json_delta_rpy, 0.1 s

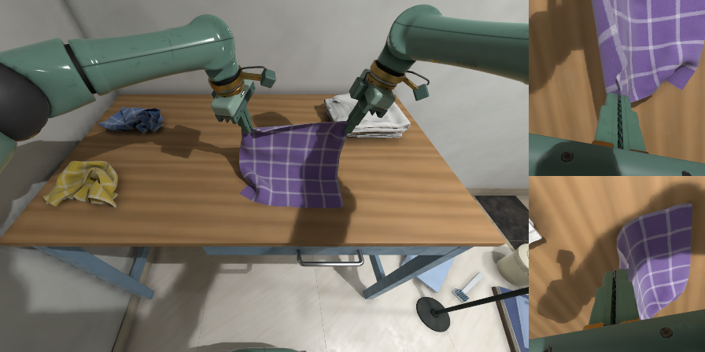R 626 -217 947, 3 24 -97, -100 10 -1, 2. L 625 44 946, 17 -22 -96, -90 35 -24, 2. Base. Head 0 50. Camera 179 0 1284, 64 0 -77, 0 -100 0

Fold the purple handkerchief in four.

{"right": {"position": {"x": -8.2, "y": 0.1, "z": 10.1}, "grip": 0.00}, "left": {"position": {"x": -7.9, "y": 1.1, "z": 9.8}, "grip": 0.00}}
